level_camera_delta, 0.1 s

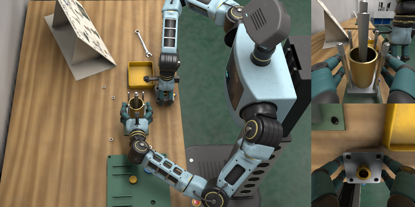R 106 1425 959, 0 100 0, -6 0 100, 75, tips 19 -45 131, 19 46 131, -19 47 131, -19 -45 131. L -11 1349 838, -6 24 97, 100 0 6, 76, tips 19 46 131, 19 -46 132, -19 -46 132, -19 46 131. Base. Camera 1447, 4 84 54, 100 -5 0

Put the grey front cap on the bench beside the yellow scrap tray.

R500483500500500500516t500491500i500507500m500507500r500491500 L500500500500500500501t500500500i500500500m500500500r500500500 B500500500
